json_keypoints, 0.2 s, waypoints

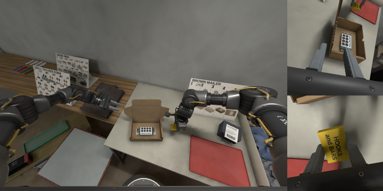R 465 -227 919, 0 0 -100, 100 -1 0, 44. L 571 178 1007, -3 -87 -49, -100 -1 7, 35. Base. Head 0 48. Camera 130 0 1618, 67 0 -74, 0 -100 0
{"right": {"points": [464.8, -227.1, 1039.0, 433.3, -226.6, 918.9, 497.3, -227.1, 919.1]}, "left": {"points": [575.2, 282.2, 1066.1, 543.8, 177.8, 1008.8, 599.1, 178.1, 1004.7]}, "base": [0.0, 0.0, 0.000], "head": [0.000, 0.837]}

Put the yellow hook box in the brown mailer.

{"right": {"points": [470.1, -161.3, 1039.3, 443.6, -160.9, 919.2, 497.8, -161.1, 919.5]}, "left": {"points": [575.0, 282.3, 1066.5, 543.6, 177.9, 1009.2, 598.9, 178.2, 1005.2]}}
